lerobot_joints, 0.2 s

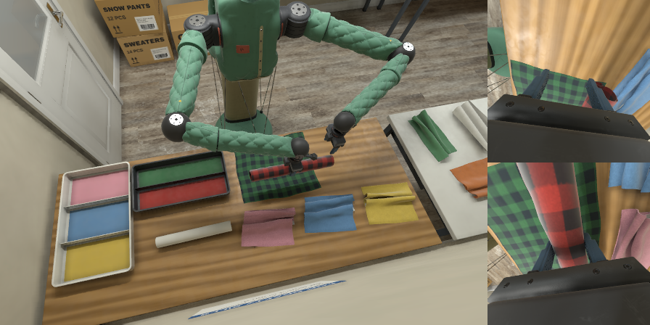R joints 91 21 -100 98 -91 80 -13, 743 77 140, 0 0 -100, 100 1 0, 53. L joints 81 62 -87 119 83 -88 148, 663 307 152, 0 1 -100, 100 1 0, 72. Torso joints 688. Base. Camera 1190 -255 1272, -42 9 -90, 20 98 1
{"right_j1.pos": 91.2, "right_j2.pos": 20.5, "right_j3.pos": -100.4, "right_j4.pos": 98.1, "right_j5.pos": -90.7, "right_j6.pos": 79.7, "right_j7.pos": -12.8, "right_grip.pos": 48, "left_j1.pos": 80.7, "left_j2.pos": 62.1, "left_j3.pos": -87.2, "left_j4.pos": 119.5, "left_j5.pos": 82.8, "left_j6.pos": -87.7, "left_j7.pos": 148.1, "left_grip.pos": 65, "t1.pos": 688.4, "forward.pos": 0.0, "left.pos": 0.0, "turn_left.pos": 0.0}

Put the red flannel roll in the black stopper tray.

{"right_j1.pos": 91.2, "right_j2.pos": 20.5, "right_j3.pos": -100.3, "right_j4.pos": 98.0, "right_j5.pos": -90.7, "right_j6.pos": 79.7, "right_j7.pos": -12.8, "right_grip.pos": 43, "left_j1.pos": 80.7, "left_j2.pos": 62.0, "left_j3.pos": -87.2, "left_j4.pos": 119.4, "left_j5.pos": 82.8, "left_j6.pos": -87.7, "left_j7.pos": 148.1, "left_grip.pos": 65, "t1.pos": 688.4, "forward.pos": -0.1, "left.pos": -5.5, "turn_left.pos": 0.0}
